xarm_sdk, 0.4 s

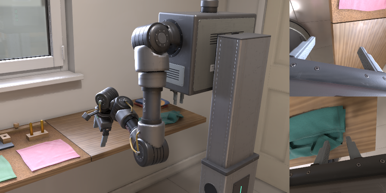R 527 -375 91, 0 2 -100, -5 -100 -2, 40. L 375 279 111, 37 -4 -93, 89 -25 37, 107. Base. Camera -706 937 697, 73 -61 -31, -64 -77 3
right.set_servo_cartesian([527.2, -375.4, 91.0, -178.8, -0.1, -2.9])
right.set_gripper_position(311)
left.set_servo_cartesian([375.0, 279.4, 111.4, 158.1, -3.5, 75.7])
left.set_gripper_position(830)
base.move(0.0, 0.0, 0.0)

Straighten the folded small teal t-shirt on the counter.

right.set_servo_cartesian([528.3, -372.8, 97.2, -179.6, -0.1, -3.0])
left.set_servo_cartesian([375.0, 279.4, 111.5, 158.1, -3.5, 75.7])
base.move(-0.2, 0.0, 0.0)
